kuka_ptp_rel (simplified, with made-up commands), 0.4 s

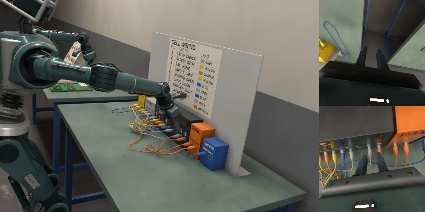R joints 98 61 -111 85 -97 48 23, 595 -388 103, 50 4 -87, 10 -100 1, 28. L joints 132 80 -125 116 88 -77 -145, 433 379 195, 32 -1 -95, 1 100 0, 28. Torso joints 411. Base. Camera -95 -1411 572, 48 83 -29, 88 -47 11

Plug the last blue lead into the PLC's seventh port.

R: PTP_REL {A1 1.75, A2 -2.50, A3 -0.23, A4 9.04, A5 2.20, A6 -0.70, A7 -5.90}
L: PTP_REL {A1 0.18, A2 -0.02, A3 0.14, A4 -0.01, A5 0.16, A6 -0.26, A7 -0.02}
SET_torso({t1 -1.6})
